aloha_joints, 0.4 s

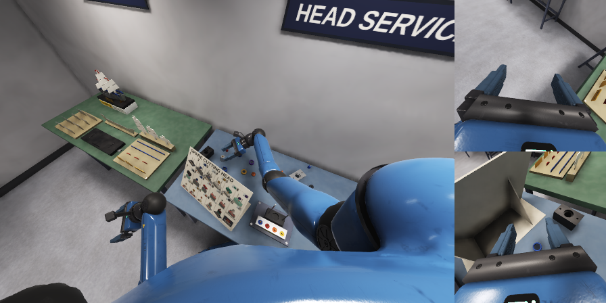R joints 11 32 52 56 -94 80, 614 -130 973, 3 84 -54, 100 -3 0, 62. L joints -8 -16 130 -59 -110 -106, 320 365 1060, 0 82 -57, 100 0 0, 94. Torso joints 788. Base. Camera 102 -18 1705, 58 -14 -80, -24 -97 0
[-0.139, -0.277, 2.269, -1.037, -1.912, -1.850, 1.00, 0.190, 0.564, 0.901, 0.984, -1.643, 1.394, 0.66, 0.788, 0.000, 0.000, 0.000]

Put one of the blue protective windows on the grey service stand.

[-0.138, -0.277, 2.270, -1.036, -1.911, -1.851, 1.00, 0.183, 0.589, 0.807, 0.980, -1.604, 1.338, 0.66, 0.788, 0.000, 0.000, 0.001]
